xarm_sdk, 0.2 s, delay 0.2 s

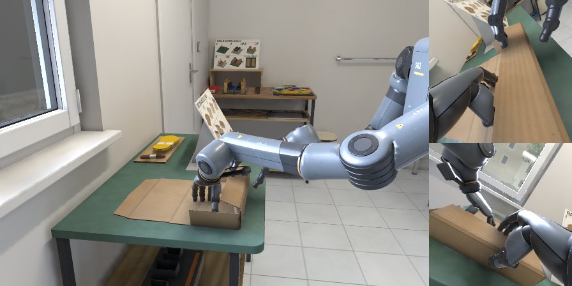R 576 -54 80, 45 19 -87, 89 -2 45, 61, tips 17 8 123, 27 85 125, 6 86 124, -16 86 121. L 671 31 16, 2 -3 -100, -39 92 -3, 96, tips 15 13 121, 29 -105 124, 6 -107 124, -18 -107 121. Base. Camera 514 920 489, 15 -94 -29, -99 -16 -1
right.set_servo_cartesian([575.8, -54.0, 80.0, 152.6, -10.4, 94.3])
right.set_gripper_position(538)
right.move_thumb(17.1, 8.1, 123.3)
right.move_index(27.1, 85.2, 124.6)
right.move_middle(5.6, 85.5, 124.4)
right.move_ring(-16.1, 85.7, 120.9)
left.set_servo_cartesian([670.9, 30.8, 15.8, -178.0, 0.6, -157.2])
left.set_gripper_position(850)
left.move_thumb(14.6, 13.2, 120.8)
left.move_index(29.0, -105.0, 123.8)
left.move_middle(5.6, -106.7, 124.1)
left.move_ring(-18.0, -107.3, 120.8)
base.move(0.0, 0.0, 0.0)

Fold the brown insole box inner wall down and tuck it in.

right.set_servo_cartesian([579.1, -53.2, 76.8, 153.0, -10.5, 94.3])
right.set_gripper_position(539)
right.move_index(27.0, 85.3, 124.6)
right.move_middle(5.6, 85.0, 124.5)
right.move_ring(-16.1, 84.8, 120.7)
left.set_servo_cartesian([677.5, 33.4, 5.8, -179.0, -0.3, -157.3])
left.set_gripper_position(774)
left.move_thumb(14.6, 7.2, 121.8)
left.move_index(28.7, -106.9, 123.5)
left.move_middle(5.6, -89.2, 126.5)
left.move_ring(-18.4, -106.9, 120.5)
